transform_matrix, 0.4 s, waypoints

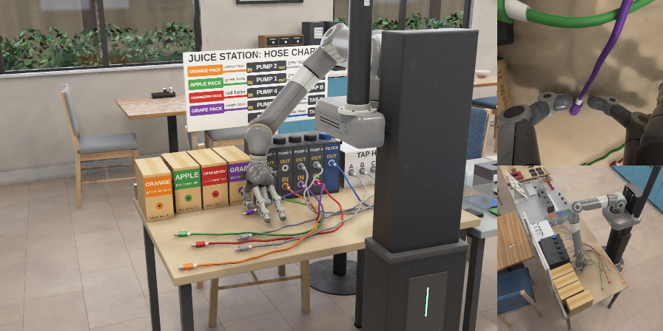R 500 238 810, -7 10 -99, -97 -25 4, 22, tips 0 -24 158, 30 124 157, 0 21 160, -30 123 158. Base. Camera -1181 764 1508, 92 -28 -29, -30 -96 -2
matrix: 0.247 -0.966 -0.072 0.500 -0.962 -0.254 0.104 0.238 -0.119 0.044 -0.992 0.810; gripper: 0.022; thumb: 0.000 -0.024 0.158; index: 0.030 0.124 0.157; middle: 0.000 0.021 0.160; ring: -0.030 0.123 0.158
base: 0.000 0.000 0.000

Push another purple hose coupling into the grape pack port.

matrix: 0.247 -0.966 -0.072 0.500 -0.962 -0.254 0.104 0.238 -0.119 0.043 -0.992 0.810; gripper: 0.009; thumb: 0.000 -0.018 0.158; middle: 0.000 0.014 0.160; ring: -0.030 0.125 0.157
